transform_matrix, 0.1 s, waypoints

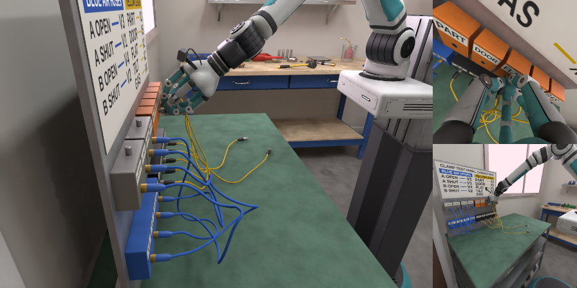R 765 307 286, 77 7 -63, -10 -97 -24, 5, tips 0 -9 145, 10 -3 145, 4 7 144, -5 15 147, -13 -9 146. Base. Camera 638 1001 520, 1 -90 -45, -100 -1 1
matrix: 0.627 -0.102 0.772 0.765 -0.250 -0.965 0.075 0.307 0.738 -0.239 -0.631 0.286; gripper: 0.005; thumb: 0.000 -0.009 0.145; index: 0.010 -0.003 0.145; middle: 0.004 0.007 0.144; ring: -0.005 0.015 0.147; little: -0.013 -0.009 0.146
base: 0.000 0.000 0.000

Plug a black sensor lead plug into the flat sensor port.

matrix: 0.563 -0.081 0.823 0.766 -0.257 -0.963 0.081 0.307 0.786 -0.257 -0.563 0.285; gripper: 0.000; thumb: 0.000 -0.012 0.147; index: 0.011 -0.004 0.146; middle: 0.008 0.010 0.147; ring: -0.006 0.010 0.147; little: -0.011 -0.005 0.146
base: 0.000 0.000 -0.001
